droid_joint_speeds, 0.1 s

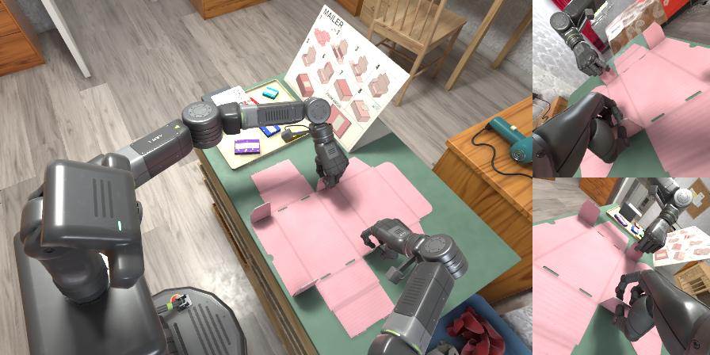R joints 95 23 -82 47 120 -74 -72, 652 -118 49, 0 7 -100, 1 100 7, 0, tips 19 35 107, 25 50 107, 6 44 67, -10 40 59, -21 40 53. L joints 94 22 -80 44 119 -76 -74, 655 115 49, 0 -7 -100, 1 100 -7, 0, tips 18 -36 106, 21 -50 107, 6 -44 68, -10 -40 60, -21 -40 54. Torso joints 155. Base. Camera 241 -258 876, 27 48 -84, 87 -49 0

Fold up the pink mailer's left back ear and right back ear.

[0.07, 0.05, -0.22, 0.04, 0.19, 0.07, -0.05, 1.00, -0.008, -0.038, 0.022, -0.005, 0.037, 0.015, 0.000, 0.001, 0.012, 0.001, -0.001, 0.016, -0.003, 0.002, 0.011, -0.01, -0.03, 0.00, -0.01, -0.01, 0.01, 0.01, 1.00, 0.000, 0.037, 0.020, 0.002, -0.031, 0.020, 0.000, -0.001, 0.021, 0.001, 0.001, 0.023, -0.003, 0.002, 0.018, 0.005, 0.000, 0.000, 0.00]
